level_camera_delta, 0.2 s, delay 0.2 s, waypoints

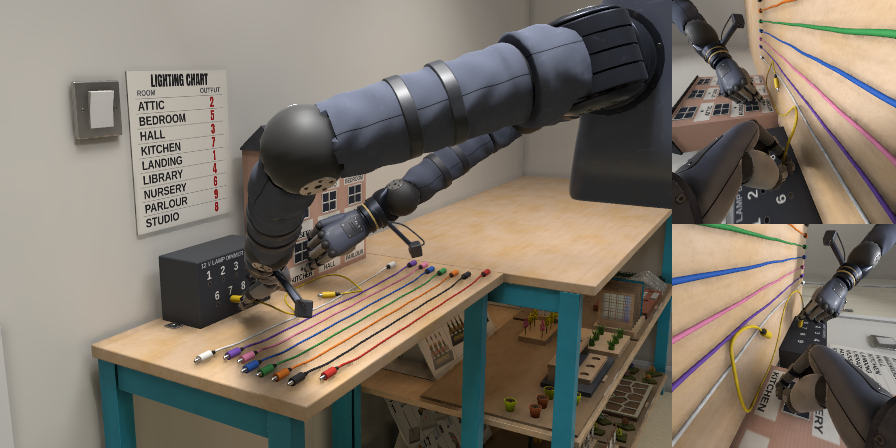R -55 376 1367, -69 61 39, -49 -1 -87, 0, tips 13 43 124, 17 50 125, 6 45 63, -10 43 56, -22 42 51. L -158 386 1180, -64 65 42, -54 1 -84, 0, tips 18 -42 123, 17 -52 124, 7 -45 63, -10 -43 56, -22 -42 51. Base. Camera 1199, 0 21 98, 100 1 0

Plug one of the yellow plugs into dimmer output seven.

R499501500t505524489i504475487m500499500r500500500l501500501 L495498501500499501501t498499500i500499501m499501505r500501504l501502504 B500500500
